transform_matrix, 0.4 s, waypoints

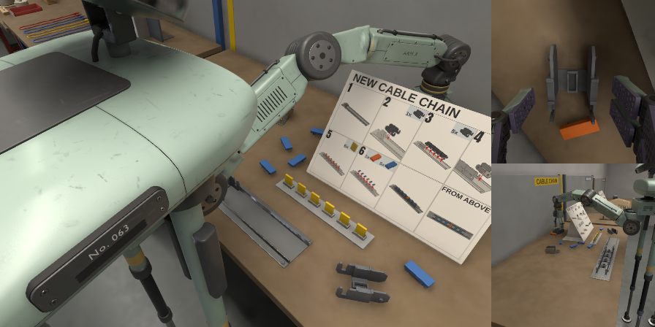R 814 -310 66, 0 0 -100, -79 62 0, 80. Base. Camera -62 -371 643, 58 46 -67, 60 -80 -4
matrix: -0.618 -0.786 0.002 0.814 -0.786 0.618 0.002 -0.310 -0.003 0.000 -1.000 0.066; gripper: 0.080
base: 0.000 0.000 0.000

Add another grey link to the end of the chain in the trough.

matrix: -0.621 -0.784 0.004 0.816 -0.784 0.621 0.006 -0.310 -0.008 0.001 -1.000 0.040; gripper: 0.072
base: -0.001 0.000 0.000
